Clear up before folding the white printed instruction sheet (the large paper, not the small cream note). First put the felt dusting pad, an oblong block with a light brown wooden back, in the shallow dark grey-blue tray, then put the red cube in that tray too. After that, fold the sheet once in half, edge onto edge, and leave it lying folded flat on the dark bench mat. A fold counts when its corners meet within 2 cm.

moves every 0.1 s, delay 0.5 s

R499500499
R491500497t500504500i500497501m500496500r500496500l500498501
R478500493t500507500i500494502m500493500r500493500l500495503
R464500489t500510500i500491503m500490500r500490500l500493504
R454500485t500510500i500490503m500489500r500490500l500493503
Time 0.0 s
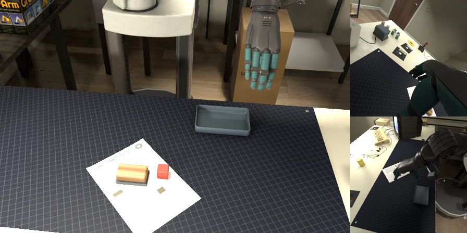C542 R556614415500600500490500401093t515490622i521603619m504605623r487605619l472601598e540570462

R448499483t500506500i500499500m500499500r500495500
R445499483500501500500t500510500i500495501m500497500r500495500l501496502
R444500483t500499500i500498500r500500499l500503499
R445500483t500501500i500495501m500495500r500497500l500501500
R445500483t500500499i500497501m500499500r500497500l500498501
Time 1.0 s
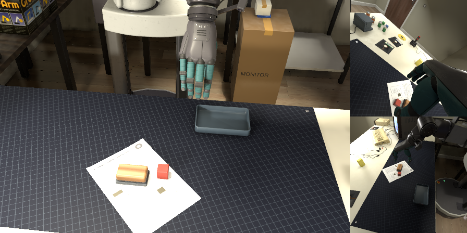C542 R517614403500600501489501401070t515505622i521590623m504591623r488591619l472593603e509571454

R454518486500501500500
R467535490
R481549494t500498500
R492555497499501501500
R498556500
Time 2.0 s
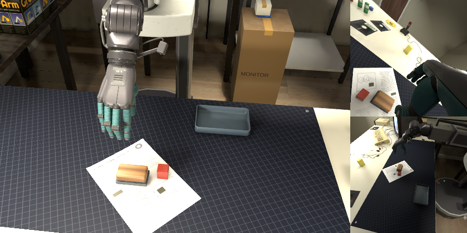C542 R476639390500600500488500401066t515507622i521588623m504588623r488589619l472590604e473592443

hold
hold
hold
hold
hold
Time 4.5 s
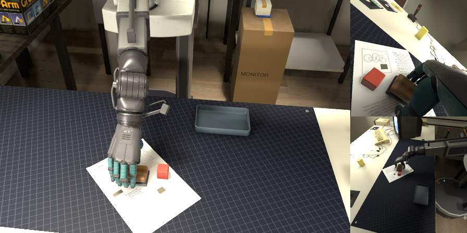C542 R476677389500600500486500401064t515508622i521587623m504588623r488588619l472590604e473623441

Rt500492500i500497500m500501500r500495500l500494502
Rt500503498i500496499m500498499r500499500l500492502
Rt501513497i500493499m500495499r500499500l500491501
Rt501521495i499487498m500491498r500496499l500490501
Rt501518496l500492500
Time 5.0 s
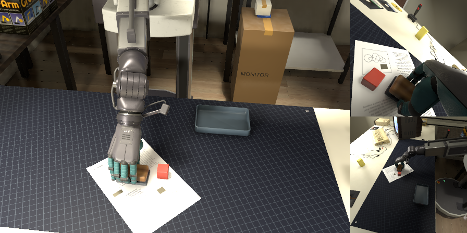C542 R476677389500600500486500401042t515517623i521574623m504574623r488574620l472584606e473623441

Rt501519496i499484497m500491498l500494500
Rt501520495i500485497l501498500
Rt500521495m500493498l501499500
Ri500487498m501494499
R499494500
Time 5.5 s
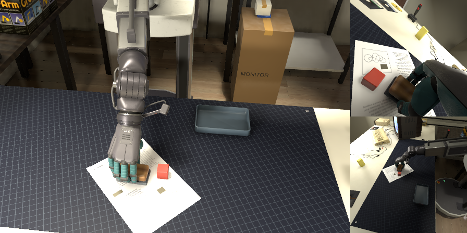C542 R476677389500600500486500401040t516517622i521572623m504572623r487572619l472571608e473623441

R499484500
R500474501500498500500
R503467503500493500500
R509467508500488500500
R515473515500484500500
R520483520500482499500
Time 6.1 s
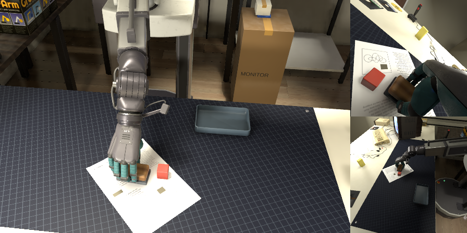C542 R476676389500600500486500401040t516516622i521571623m504571623r487570619l473569608e473622441

R522492523500481499500t499522495m500494498l499500500
R524497524500481499500
R525499524501480500500
R525500524501480500500
R525501525501481499500t499522495l501498500
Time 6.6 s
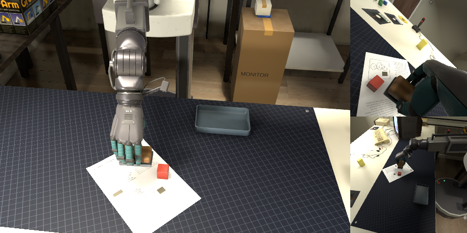C542 R481660393499600500505500400040t516516622i521571623m504571623r487570619l473569608e473609447

R525501525501481499500
R525500525500481499500
R526500525500481499500
R525501525501481499500
R525501524501480500500
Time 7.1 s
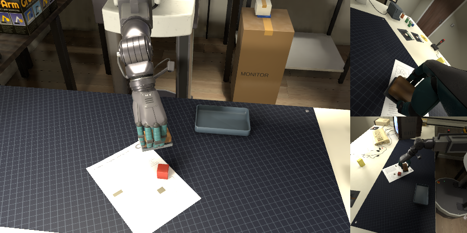C542 R494659406499600500540500408040t516516622i521571623m504571623r487570619l472570608e477608456

R525501525501480500500
R525500525501481499500
R525500524501481499500l499499500
R525501524501481500500
R525501525501481500500
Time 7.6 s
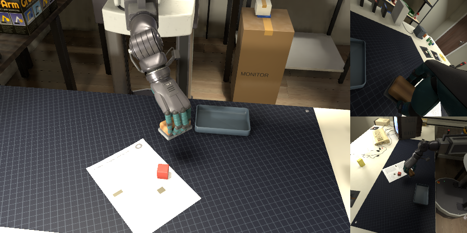C542 R507659419500600500568500427040t515516622i521571623m504571623r487570619l472569608e482608463

R525501525501480499500
R526502525501480499500
R524506523501482500500
R522512521501484500500
R516518516501489499500
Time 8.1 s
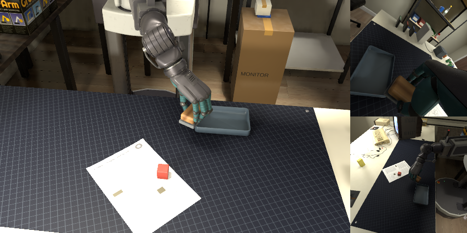C542 R521659432499600500589500455040t515516622i521571623m504571623r487570619l472569608e489607467

R508522509501495499500m500493498r500499500l501498500
R502518503
R500509500
R500502500500500500500
hold
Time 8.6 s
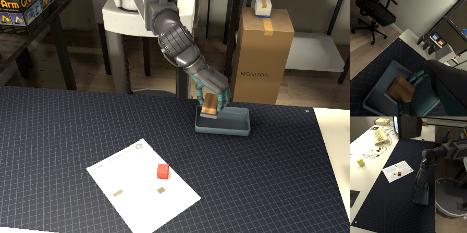C542 R534662445499600500599501486040t515516622i521571623m504571623r487570619l472569608e498611469

hold
R496505499
R494511499500499500500
R495513499
R498512499
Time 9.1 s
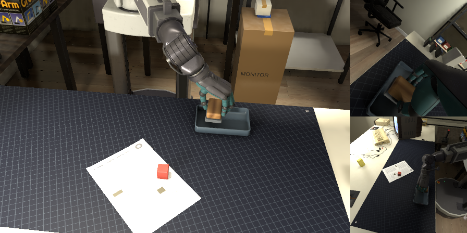C542 R535668446500600500599500488040t515516622i521571623m504571623r487571619l472569608e498615469

R499507499
hold
R499500500
Rt499522495i500487497r501498500l500499500
hold
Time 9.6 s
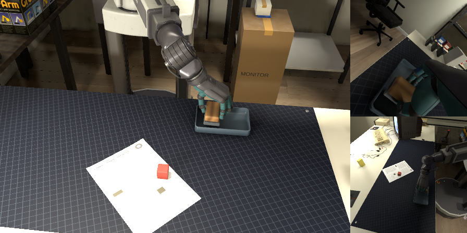C542 R534673446500600500599500489040t515516622i521571623m504571623r487571619l472569608e497619469

R499501499
R499503499
R499504499
R499504500
R499504500
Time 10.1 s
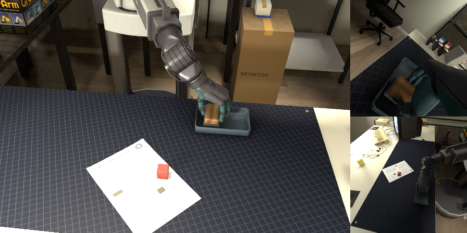C542 R534674446500600500599500489040t515516622i521570623m504570623r488571619l472569608e497620469

R500504499
R499499499
R499499499
hold
hold
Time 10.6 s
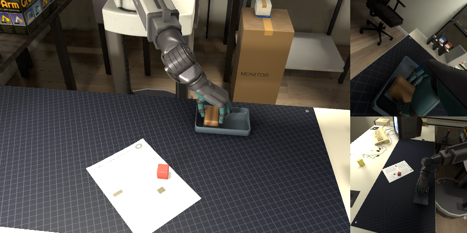C542 R534676446500600500599500489040t515516622i521570623m504570623r488571620l472570608e497621469

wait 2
Rt500513498i500492499m500496499l500499500
Rt500502500i500499500m500499500r500499500l500499500
Rt500499500i500501500m500501500r500501500l500501500
hold
Ri500501500m500501500r500502500l500502500
Rt500499500i500501500m500501500r500502500l500502500
Rt500496500i500504500m500504500r500504500l500504500
Rt500493500i500509500m500510500r500510500l500510499
Rt500497500l500511498
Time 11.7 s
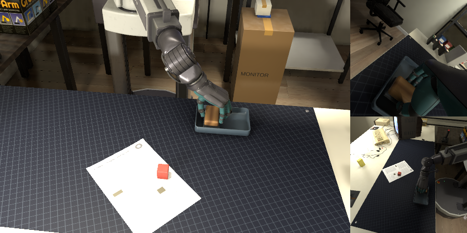C542 R534676446500600500599500489044t515514622i521572623m504572623r488572620l472571608e497621469

Rt500501500
Rt500504500
Rt500504500r499501500
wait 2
R499487499
R499474499500501500500
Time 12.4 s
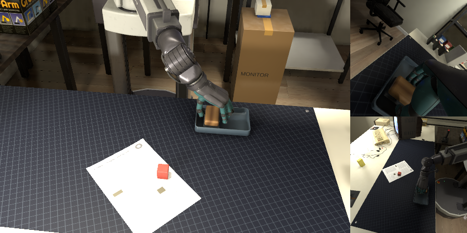C542 R534676446500600500599500489057t515509622i521581623m504582623r488582620l472583606e497621469

R497468497500505500500
R494469493500511499500
R490473487500516499500
R487480482500518500500
R485489478500519500500
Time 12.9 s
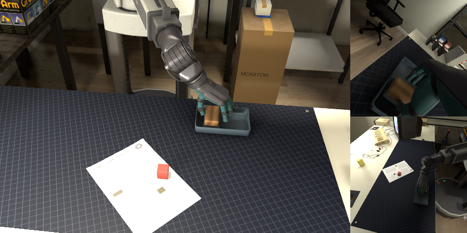C542 R534670446500600500599500489054t515513622i521581623m504582623r487583620l472584606e497617469

R484494476500519500500
R482497475500519500500
R482499475500519500500
R482500475500519500500
R482501475500519500500
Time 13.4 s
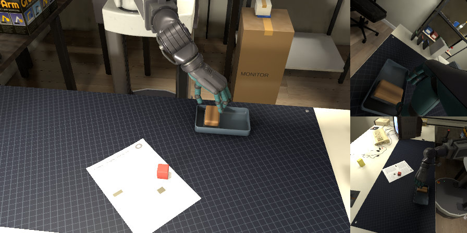C542 R530659440500600500594500466054t515513622i521581623m504582623r487583620l472584606e494608470

R482501475499519500500
R482501475499519500500
R482500475500519500500
R482500475500519501500
R482500475499519501500
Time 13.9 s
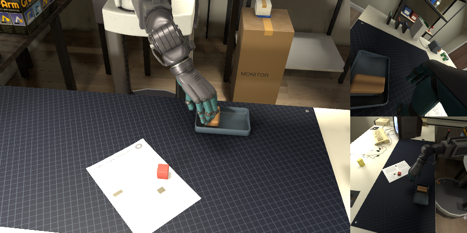C542 R521657428501600501576500435054t515513622i521581623m504582623r487583620l472584606e490607467

R482501475499519500500
R482501475500519500500
R483501475500519501500
R483500475500519501500
R483500475500519500500
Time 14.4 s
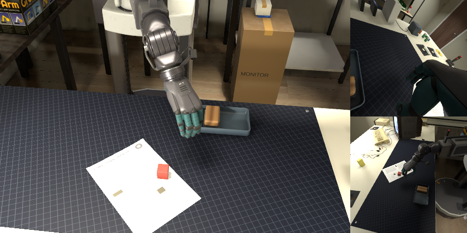C542 R511657413501600500546500411054t515513622i521581623m504582623r487583620l472584606e488607460

R483501475499518500500
R483501476499518501500
R485501480500515501500
R489501485500512501500
R494501491
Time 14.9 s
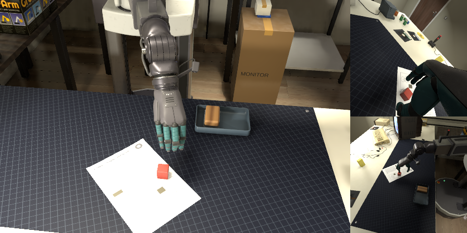C542 R502657400501600501513500401054t515513622i521581623m504582623r487583620l472584606e488607451

R498500497500502500500
R499500500
hold
hold
hold
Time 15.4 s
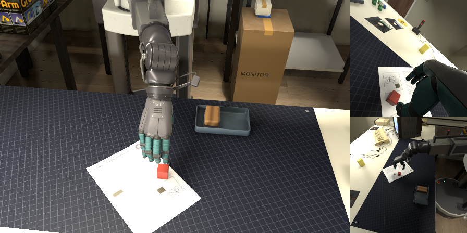C542 R496658391500600500489500401054t515513622i521581623m504582623r487583620l472584606e489607444

R498512500500501500500
R498525500
R498536499500501500500
R498539499500501500500
R499533500
R500523500
